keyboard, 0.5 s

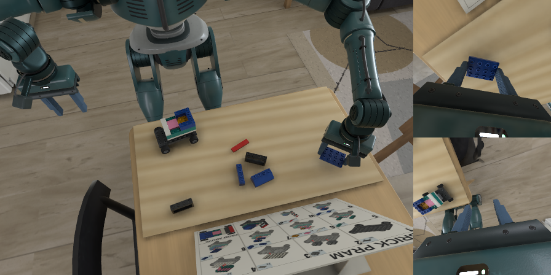R -368 511 393, 0 100 0, -99 0 -16, 50. L 340 688 332, 0 100 0, -87 1 50, 63. Base. Camera 752, -4 86 50, 100 4 0

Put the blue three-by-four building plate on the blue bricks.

L> a110 r25 w31 e10 x11
